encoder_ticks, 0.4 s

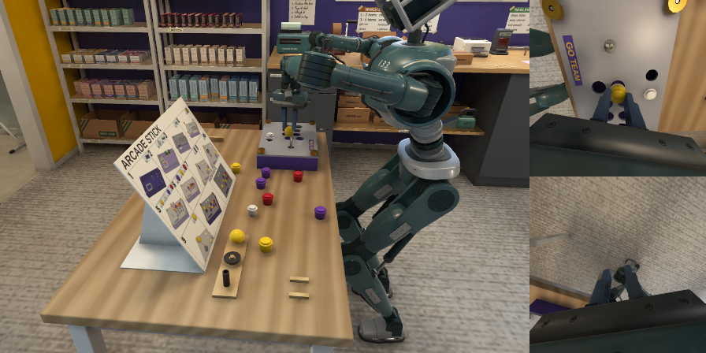R joints 113 95 -102 124 -85 100 82, 310 -410 122, 0 0 -100, -79 -61 0, 25. L joints 107 19 -103 103 -76 79 -25, 407 24 104, 0 0 -100, 96 -27 0, 24. Torso joints 326. Base. Camera 378 1232 572, 8 -87 -49, -100 -10 0
3336,3129,890,3462,1079,3191,2986,25,3261,2265,873,3214,1182,2952,1761,24,326,0,0,2048

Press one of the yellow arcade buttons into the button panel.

3336,3129,890,3462,1080,3191,2986,25,3256,2265,870,3215,1176,2948,1762,0,326,0,0,2048
